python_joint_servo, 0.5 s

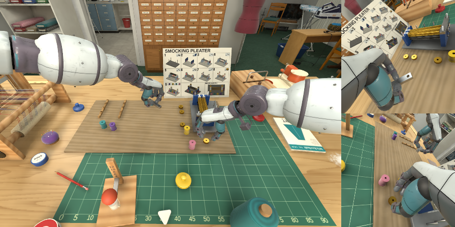R joints 114 59 -110 113 88 -36 -7, 641 -166 61, 0 0 -100, 50 87 0, 30, tips 22 32 153, 33 83 155, 9 83 154. L joints 126 35 -123 91 94 -30 13, 816 83 101, -1 0 -100, -74 67 1, 3, tips 24 -41 133, 27 -72 136, 9 -56 79. Torso joints 490. Base. Head 0 41. Camera 194 -1 583, 75 0 -66, 0 -100 0
right.servo_j([1.989, 1.027, -1.920, 1.981, 1.543, -0.629, -0.129])
right.gripper.move(0.030)
right.move_thumb(0.022, 0.032, 0.153)
right.move_index(0.033, 0.083, 0.155)
right.move_middle(0.009, 0.083, 0.154)
left.servo_j([2.194, 0.615, -2.138, 1.583, 1.647, -0.528, 0.225])
left.gripper.move(0.003)
left.move_thumb(0.024, -0.041, 0.133)
left.move_index(0.027, -0.072, 0.136)
left.move_middle(0.009, -0.056, 0.079)
torso.move(0.490)
base.move(0.000, 0.000, 0.000)
head.move(0.000, 0.722)

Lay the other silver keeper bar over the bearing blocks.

right.servo_j([1.986, 1.026, -1.921, 1.980, 1.541, -0.625, -0.129])
right.move_middle(0.010, 0.083, 0.155)
left.servo_j([2.204, 0.344, -2.137, 1.459, 1.341, -0.661, 0.928])
left.gripper.move(0.000)
left.move_thumb(0.025, -0.054, 0.127)
left.move_index(0.030, -0.059, 0.129)
torso.move(0.491)
head.move(0.000, 0.724)
